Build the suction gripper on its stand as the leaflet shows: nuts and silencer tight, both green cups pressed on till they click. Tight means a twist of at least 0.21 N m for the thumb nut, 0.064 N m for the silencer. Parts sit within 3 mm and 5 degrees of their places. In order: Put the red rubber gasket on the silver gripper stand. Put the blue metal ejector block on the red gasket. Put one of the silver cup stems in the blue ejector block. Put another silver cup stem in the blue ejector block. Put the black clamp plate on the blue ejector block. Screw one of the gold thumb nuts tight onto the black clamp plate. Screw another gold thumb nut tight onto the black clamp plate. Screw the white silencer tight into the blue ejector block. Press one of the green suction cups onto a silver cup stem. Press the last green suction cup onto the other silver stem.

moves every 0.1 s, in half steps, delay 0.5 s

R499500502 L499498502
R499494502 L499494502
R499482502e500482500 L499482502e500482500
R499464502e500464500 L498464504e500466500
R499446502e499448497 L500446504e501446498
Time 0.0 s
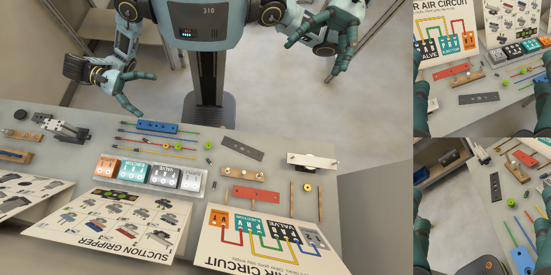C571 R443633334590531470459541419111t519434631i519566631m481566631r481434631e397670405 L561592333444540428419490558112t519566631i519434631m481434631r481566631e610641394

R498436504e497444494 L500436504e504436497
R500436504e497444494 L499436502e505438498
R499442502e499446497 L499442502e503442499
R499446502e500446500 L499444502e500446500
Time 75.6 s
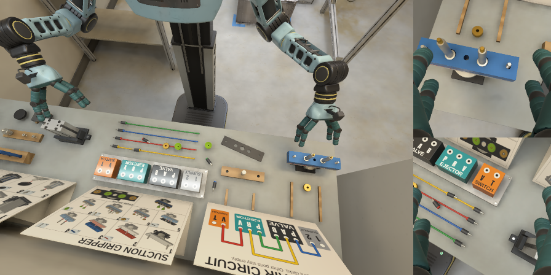C571 R378632323522574437406500467111t519434631i519566631m481566631r481434631e372628424 L589658301504571430400501496109t519563632i519438632m481438632r481563632e557633408

L456496506515540497500t500489500i500511500m500511500r500488500
L436496509522556496500t500490499i500510499m500510499r500489499
L423502508527570496500t500489497i500510499m500511499r500489497
L418510508528576495500t500489493i500511496m500511495r500488493
L418520508527580492500t500485485i500512489m500512488r500485486
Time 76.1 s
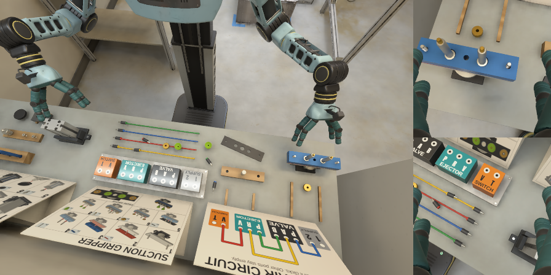C571 R378632323522574437406500467111t519434631i519566631m481566631r481434631e372628424 L588658301502572430400502498104t519560632i519439632m481439632r481561632e558633408

L421530507527580487500t500484483i500517482m500517482r500484483
L423540508526580485500i500515484m500515484r500487486
L424548507524580481500t500495495i500510489m500505494r500495494
L425552508520580479500t500498498m500504495r500497496
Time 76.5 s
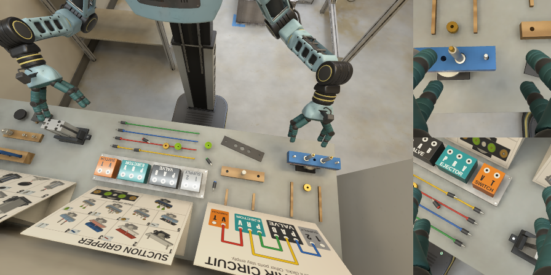C571 R379632323522574437406500467111t519434631i519566631m481566631r481434631e372628424 L577658302484580442405503530077t519545630i519452631m481453631r481546630e568628405

L425554508517580477500i500501500m500502499r500498499
L426554510514578474500t500495498i500505499m500508497r500493497
L426554510511578472500t500499499i500502499m500502499r500498499
L424556511506578472500t500497499i500506497m500506498r500495498
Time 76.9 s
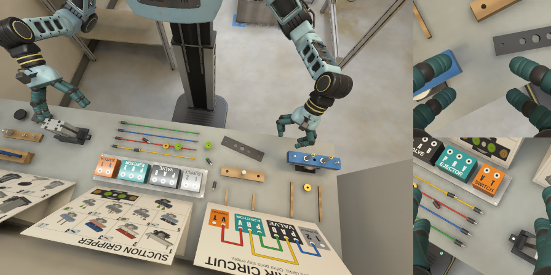C571 R379632323522574437406500467111t519434631i519566631m481566631r481434631e372628424 L563664303469589466428502570042t519528613i519470615m481470615r481529614e576623396

L422558510504578472500t500502500i500498499m500498499r500503500
L423562508501578473500
L430566508497578471500t500502501r500503501
L443562508495570475500m500498500
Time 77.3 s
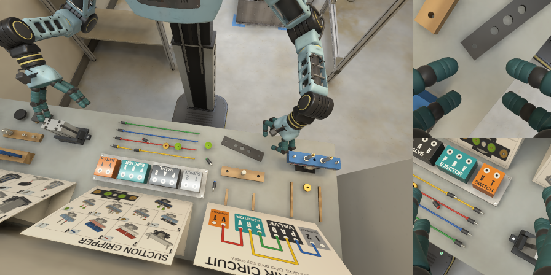C571 R379632323522574437406500467111t519434631i519566631m481566631r481434631e372628424 L549675305474596492473501596034t519525611i519475612m481475612r481525611e578620384

L460550506493558480500
L477534506495538488500
L491518504497520494500
hold
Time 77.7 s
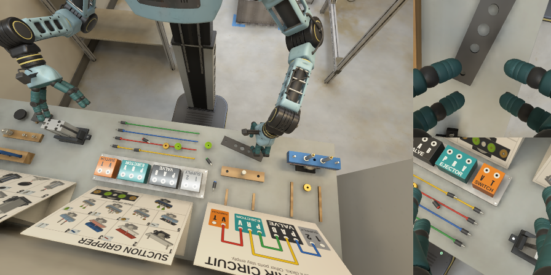C571 R378632323522574437406500467111t519434631i519566631m481566631r481434631e372628424 L536685306490599502519500598037t519527611i519474611m481474611r481527611e574622374

hold
hold
L500516500
L499532497499502502500
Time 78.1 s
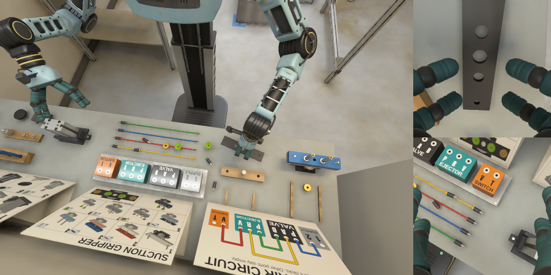C571 R378632323522574437406500467111t519434631i519566631m481566631r481434631e372628424 L531692306499600501543500590038t519527612i519473611m481473611r481527612e570624371

L499544497
L498544499
L500540500498500499500
L501536503
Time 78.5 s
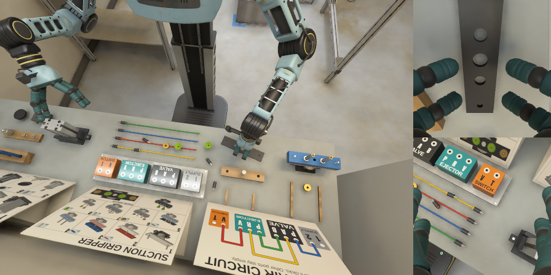C571 R378632323522574437406500467111t519434631i519566631m481566631r481434631e372628424 L531694306500600500545500589038t519527612i519473611m481473611r481527612e570624371

L501524503
hold
hold
hold
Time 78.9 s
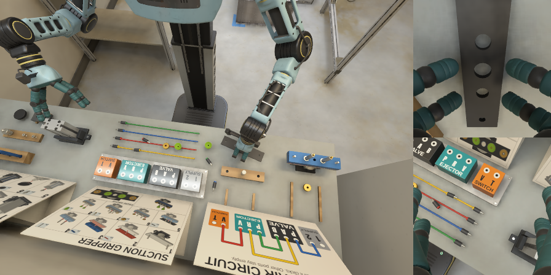C571 R378632323522574437406500467111t519434631i519566631m481566631r481434631e372628424 L531701306499600500546500589038t519527612i519473611m481473611r481527612e567626371

Lt500497499i500505498m500505498r500495498
hold
Li500505498m500505498
Lt500498499
Lt500497498i500504498m500504498r500496498
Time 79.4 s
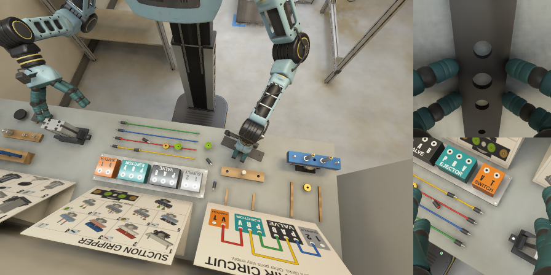C571 R378632323522574437406500467111t519434631i519566631m481566631r481434631e372628424 L531704306500600500546500589036t519526611i519474611m481474611r481526611e566627371

Lt500496497i500505497m500505497r500496497
Lt500496497i500506497m500506497r500494497
Li500506497m500506497r500494497
L502500501t500496497i500507496m500507496r500493496
L502494501t500495497r500492496
L502484501i500508495m500508495r500491495
L500470500
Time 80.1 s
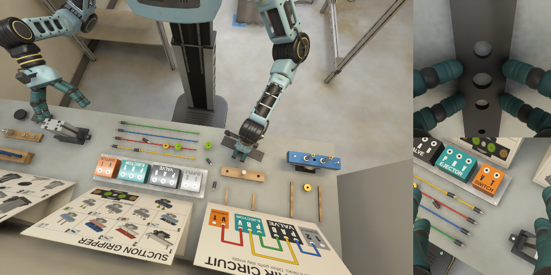C571 R378632323522574437406500467111t519434631i519566631m481566631r481434631e372628424 L531704306500600499545501589031t519524609i519477609m481477609r481524609e566627371

L499460502t500494497i500509495m500509495r500490495
L499454502i500510494m500510494r500489494
L501456503t500493496i500511494m500511494
L501468503t500492496r500488493
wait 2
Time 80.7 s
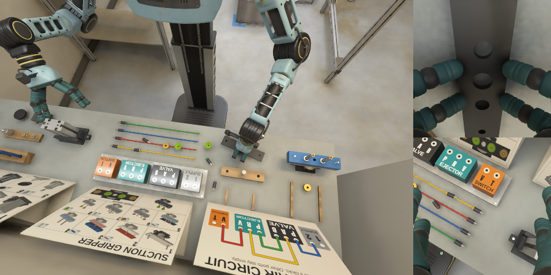C571 R378632323522574437406500467111t519434631i519566631m481566631r481434631e372628424 L531701306500600499545501589031t519524609i519477609m481477609r481524609e568626371

hold
hold
L506480501
L518460501500496500500
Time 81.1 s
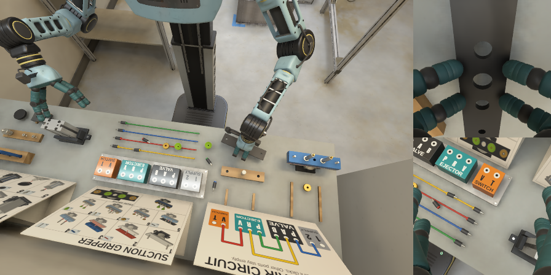C571 R378632323522574437406500467111t519434631i519566631m481566631r481434631e372628424 L531694306500600499545501589031t519524609i519477609m481477609r481524609e570624371

L538436500500492500500
L556420501500490500500
L571414500502488501500
L581416501502486501500
L590422498503484499500
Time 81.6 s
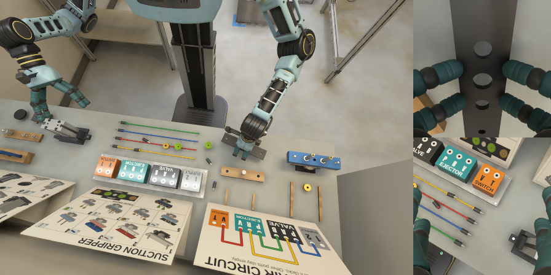C571 R378632323522574437406500467111t519434631i519566631m481566631r481434631e372628424 L531693306500600499545501589031t519524609i519477609m481477609r481524609e571623371

L594426498501484498500
L598432499501484498500
L602438500500486500500
L606450501500486500500
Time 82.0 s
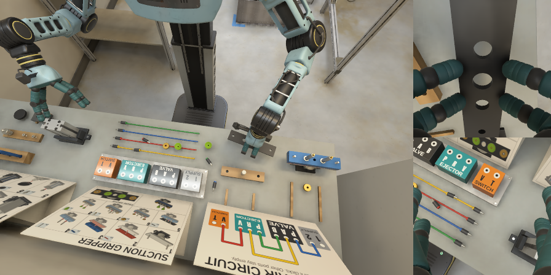C571 R378632323522574437406500467111t519434631i519566631m481566631r481434631e372628424 L542678306499600499539501592031t519524609i519477609m481477609r481524609e579616373

L609462500500486500500
L612480499501484498500
L610496498501486498500
L586510501501488498500t500493496i500512493m500512493
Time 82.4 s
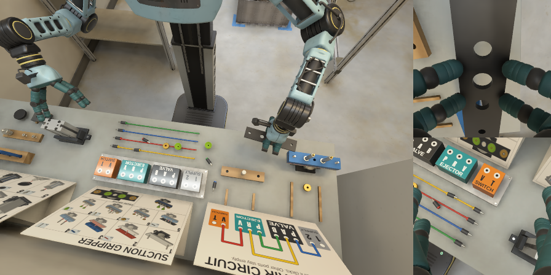C571 R379632323522574437406500467111t519434631i519566631m481566631r481434631e372628424 L557668305500600500531500595030t519524609i519477609m481477609r481524609e587606377

L555516503501490498500
L528514504
L510506503499496497500
hold
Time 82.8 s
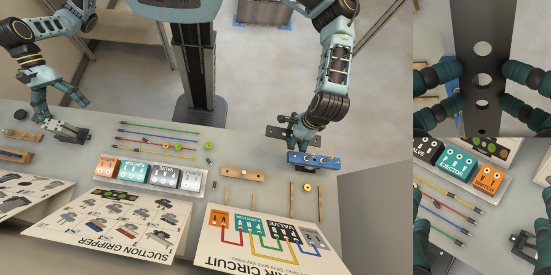C571 R379632323522574437406500467111t519434631i519566631m481566631r481434631e372628424 L575662305499600500523500597031t519524609i519477609m481477609r481524609e590601380

hold
hold
hold
L516500479
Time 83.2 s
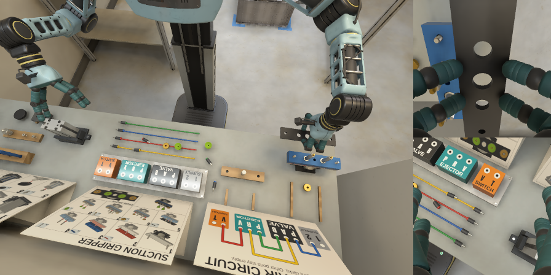C571 R379632323522574437406500467111t519434631i519566631m481566631r481434631e372628424 L585665305499600500518500598031t519524609i519477609m481477609r481524609e590601381

L530500457
L542500439
L544500435
L544500435
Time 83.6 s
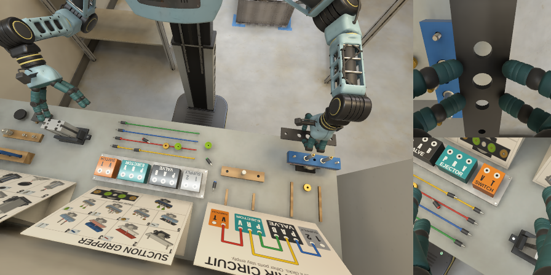C571 R379632323522574437406500467111t519434631i519566631m481566631r481434631e372628424 L585665305500600500517500598031t519524609i519477609m481477609r481524609e590601381

L544502440
L531512455
L516520475
L506526489
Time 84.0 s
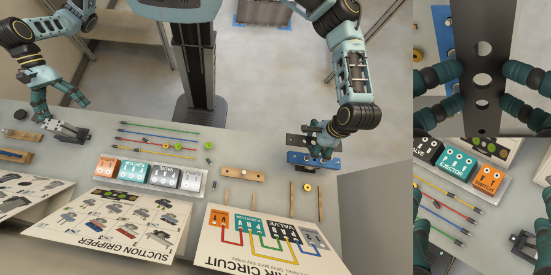C571 R379632323522574437406500467111t519434631i519566631m481566631r481434631e372628424 L591666295499600501517499598031t519524609i519477609m481477609r481524609e588602372

L503528499
L499534502
L498542504
L499556502
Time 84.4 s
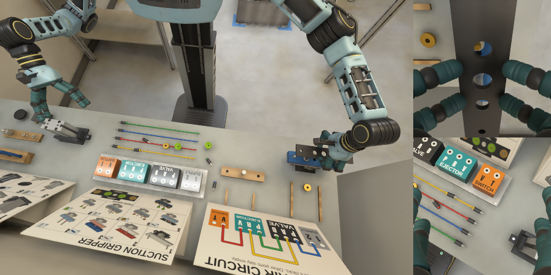C571 R379632323522574437406500467111t519434631i519566631m481566631r481434631e372628424 L596668288499600501518499598031t519524609i519477609m481477609r481524609e582604362

L502568501
L504574502
L511480488498500499500m500506498r500494498
hold
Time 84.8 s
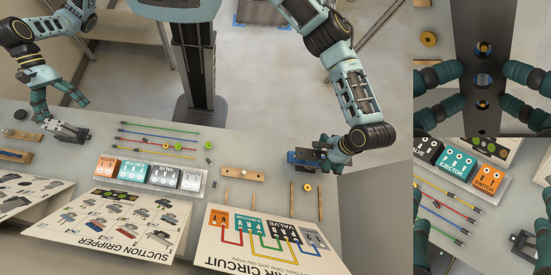C571 R378632324523574436406500467111t519434631i519566631m481566631r481434631e372628424 L596670287500600499518501598031t519524608i519477608m481477608r481524608e581605361

hold
L496480507
hold
hold
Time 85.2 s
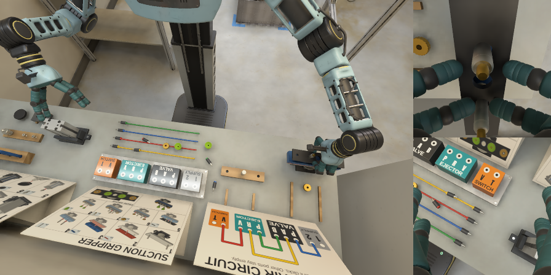C571 R379632322522574437406500467111t519434631i519566631m481566631r481434631e372628424 L597676286500600500518500598031t519524608i519477608m481488603r481513603e579608360

hold
hold
hold
L496496507
